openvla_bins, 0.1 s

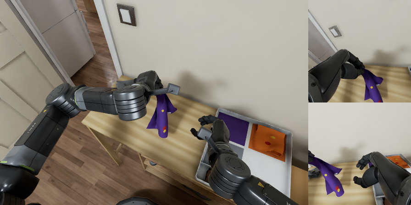R 151 81 575, -41 -2 91, 74 -60 32, 29, tips 15 25 124, 23 69 125, 6 69 125, -10 40 66, -21 39 60. L 18 -42 600, 36 30 88, 10 93 -36, 0, tips 15 -41 125, 24 -52 126, 7 -48 125, -10 -43 56, -22 -41 51. Base. Camera 1613, -5 -58 -81

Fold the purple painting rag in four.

125 129 129 131 128 136 78 128 128 128 128 128 128 128 128 128 128 128 128 128 128 128 129 127 127 127 121 124 0 128 128 128 128 128 128 128 128 128 128 128 128 128 128 128 128 128 128
